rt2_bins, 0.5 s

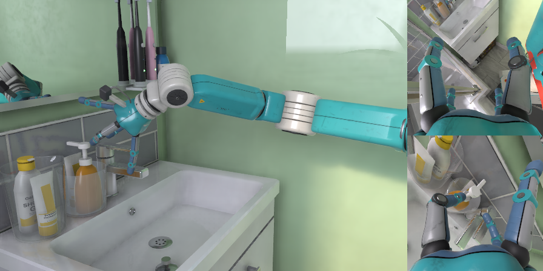R 667 -635 175, 70 -46 -55, -54 -84 1, 48, tips 0 -31 123, 94 0 111, 0 30 123, -96 0 108. L 326 42 263, 19 -78 -59, -84 -44 31, 126, tips 0 73 123, 73 0 123, 0 -73 123, -73 0 123. Camera 667 194 369, -26 -94 -24, -96 27 -2

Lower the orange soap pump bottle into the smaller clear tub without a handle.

0 74 107 180 142 147 128 160 128 128 128 128 128 128 128 128 128 128 128 128 128 128 128 128 128 128 0 128 128 128 128 128 128 128 128 128 128 128 128
